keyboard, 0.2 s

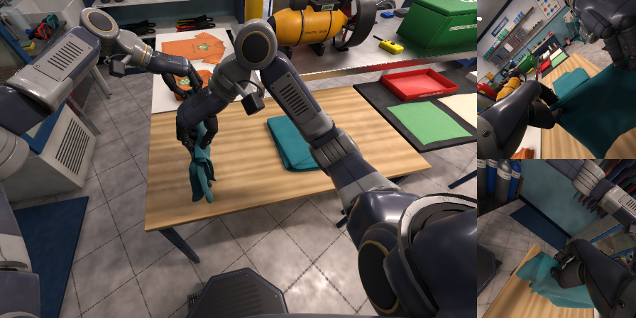R -90 345 299, -5 100 -1, -97 -5 -22, 2, tips 17 44 121, 21 62 125, 5 60 125, -13 58 122, -28 57 109. L -141 345 483, 23 97 5, -95 24 -21, 2, tips 18 -44 122, 21 -61 126, 4 -60 125, -13 -55 122, -27 -56 109. Base. Camera 1443, -1 80 60, 100 1 0

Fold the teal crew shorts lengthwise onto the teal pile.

R> r13 x1 L> r13 i1 l1 x1
